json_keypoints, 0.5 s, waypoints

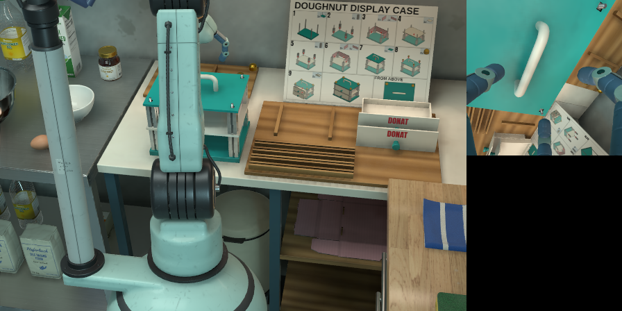R 502 75 242, 23 0 -97, 97 -12 23, 91, tips 0 -59 146, 44 26 146, -44 26 146. Base. Camera -945 -283 1088, 77 15 -61, 17 -99 -3
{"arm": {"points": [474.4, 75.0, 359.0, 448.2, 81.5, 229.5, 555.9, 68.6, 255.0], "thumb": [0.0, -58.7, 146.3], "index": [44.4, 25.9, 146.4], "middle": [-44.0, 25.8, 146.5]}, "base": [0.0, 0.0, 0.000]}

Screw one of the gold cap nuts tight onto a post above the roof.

{"arm": {"points": [461.7, 63.8, 358.1, 481.2, 70.3, 234.6, 544.8, 56.4, 264.7], "thumb": [0.0, -39.4, 146.3], "index": [25.5, 14.6, 146.5], "middle": [-25.3, 14.6, 146.6]}, "base": [0.7, 0.0, 0.000]}
